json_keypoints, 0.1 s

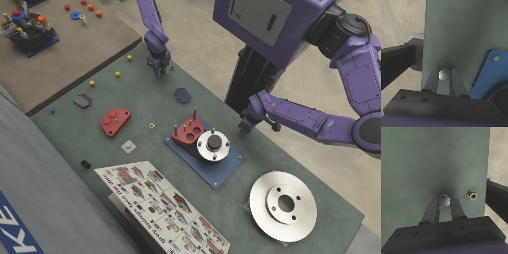R 314 -270 27, 0 0 -100, -100 -3 0, 28. L 252 189 26, 0 0 -100, 100 2 0, 28. Base. Camera 731 292 888, -34 -28 -90, -71 70 5
{"right": {"points": [313.8, -270.4, 147.0, 338.0, -269.7, 27.0, 289.8, -271.0, 27.0]}, "left": {"points": [252.3, 189.5, 145.6, 276.4, 190.1, 25.6, 228.1, 188.9, 25.7]}, "base": [0.0, 0.0, 0.000]}

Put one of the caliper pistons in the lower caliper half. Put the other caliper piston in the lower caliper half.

{"right": {"points": [315.3, -270.2, 152.9, 325.4, -269.8, 32.9, 305.4, -270.4, 32.9]}, "left": {"points": [252.4, 189.5, 149.5, 271.5, 189.9, 29.5, 233.1, 189.0, 29.5]}, "base": [0.1, 0.0, 0.000]}
